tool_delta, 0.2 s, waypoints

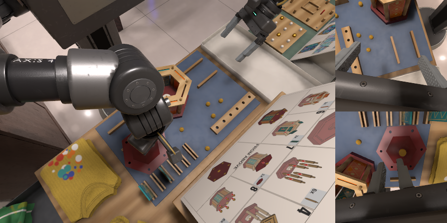R -43 501 112, 0 100 0, -61 0 -79, 22. L 210 474 420, -50 83 -24, -26 13 96, 110. Base. Camera 703, -1 93 36, 100 1 0

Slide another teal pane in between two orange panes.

R525534501500500515500 L500500500 B500500500
